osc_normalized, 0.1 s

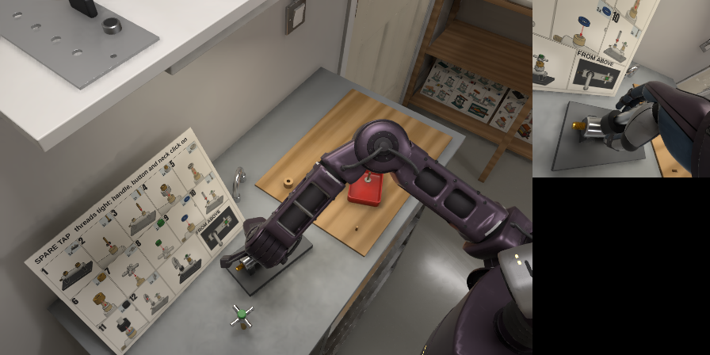R 516 25 97, 0 0 -100, 77 -64 0, 42, tips 13 12 104, 20 67 105, 5 67 105, -8 34 55, -18 33 48. Base. Camera 193 365 965, 39 -47 -79, -78 -63 -1

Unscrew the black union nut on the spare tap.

[0.002, -0.008, -0.004, -0.008, -0.002, -0.257, -0.03, 0.000, 0.000, 0.000, 0.000, 0.000, 0.000, 0.000, 0.000, 0.000, 0.000, 0.000, 0.000, 0.000, 0.000, 0.000, 0.000, 0.000, 0.000]
